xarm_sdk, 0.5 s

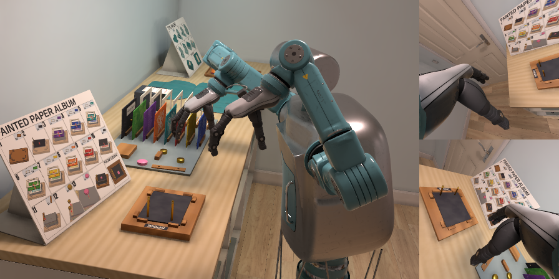R 460 5 184, 0 0 -100, 97 23 0, 93, tips 15 -7 124, 21 100 125, 4 101 125. L 391 388 303, 0 0 -100, -95 -31 0, 96, tips 15 12 123, 21 -106 124, 4 -106 125. Base. Camera 561 1441 717, -9 -93 -35, -99 7 9
right.set_servo_cartesian([459.8, 5.2, 183.7, 179.9, 0.3, 103.3])
right.set_gripper_position(821)
right.move_thumb(14.6, -7.3, 124.3)
right.move_index(21.5, 100.1, 125.2)
right.move_middle(4.0, 100.8, 125.1)
left.set_servo_cartesian([391.3, 388.3, 303.5, -179.8, 0.0, -72.2])
left.set_gripper_position(850)
left.move_thumb(15.2, 12.0, 123.1)
left.move_index(21.2, -105.7, 124.2)
left.move_middle(4.1, -106.2, 125.3)
base.move(0.0, 0.0, 0.0)

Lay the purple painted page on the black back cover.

right.set_servo_cartesian([460.2, 4.9, 183.6, 179.9, 0.2, 103.3])
right.set_gripper_position(824)
right.move_thumb(14.7, -7.1, 124.4)
right.move_middle(3.8, 101.4, 124.9)
left.set_servo_cartesian([391.9, 388.2, 303.4, -179.9, 0.1, -72.2])
base.move(-0.5, -112.0, 12.3)
